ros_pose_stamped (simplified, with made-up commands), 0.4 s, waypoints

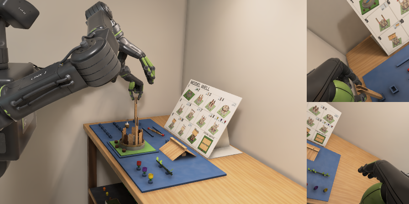R 426 9 393, 0 0 -100, 100 0 0, 96, tips 15 -12 123, 21 106 124, 4 106 125, -13 107 122, -28 104 102. L 514 693 151, 0 0 -100, -96 -28 0, 6, tips 15 -31 124, 15 -61 126, 6 -43 74, -10 -40 66, -21 -39 59. Base. Camera 330 -1023 601, 16 95 -26, 99 -15 4
right_pose: {position: {x: 0.4264, y: 0.0087, z: 0.3925}, orientation: {x: 0.707, y: 0.707, z: -0.001, w: 0.000}}
right_gripper: {position: 0.0960}
right_thumb: {thumb_x: 0.0150, thumb_y: -0.0119, thumb_z: 0.1231}
right_index: {index_x: 0.0211, index_y: 0.1056, index_z: 0.1242}
right_middle: {middle_x: 0.0040, middle_y: 0.1062, middle_z: 0.1253}
right_ring: {ring_x: -0.0125, ring_y: 0.1067, ring_z: 0.1216}
right_little: {little_x: -0.0281, little_y: 0.1044, little_z: 0.1022}
left_pose: {position: {x: 0.5144, y: 0.6930, z: 0.1514}, orientation: {x: 0.799, y: -0.601, z: 0.000, w: 0.002}}
left_gripper: {position: 0.0056}
left_thumb: {thumb_x: 0.0149, thumb_y: -0.0315, thumb_z: 0.1244}
left_index: {index_x: 0.0155, index_y: -0.0610, index_z: 0.1259}
left_middle: {middle_x: 0.0063, middle_y: -0.0432, middle_z: 0.0738}
left_ring: {ring_x: -0.0097, ring_y: -0.0399, ring_z: 0.0660}
left_little: {little_x: -0.0212, little_y: -0.0391, little_z: 0.0595}
base: {forward: 0.0000, left: 0.0000, turn_left: 0.000}

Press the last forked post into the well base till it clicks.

right_pose: {position: {x: 0.4263, y: 0.0087, z: 0.3925}, orientation: {x: 0.707, y: 0.707, z: -0.001, w: 0.000}}
right_thumb: {thumb_x: 0.0149, thumb_y: -0.0119, thumb_z: 0.1231}
left_pose: {position: {x: 0.5147, y: 0.6927, z: 0.1518}, orientation: {x: 0.799, y: -0.601, z: 0.000, w: 0.002}}
left_gripper: {position: 0.0000}
left_thumb: {thumb_x: 0.0147, thumb_y: -0.0377, thumb_z: 0.1244}
left_index: {index_x: 0.0166, index_y: -0.0521, index_z: 0.1259}
left_middle: {middle_x: 0.0062, middle_y: -0.0429, middle_z: 0.0735}
left_ring: {ring_x: -0.0098, ring_y: -0.0405, ring_z: 0.0657}
left_little: {little_x: -0.0215, little_y: -0.0396, little_z: 0.0590}
base: {forward: 0.0000, left: -0.0001, turn_left: 0.000}
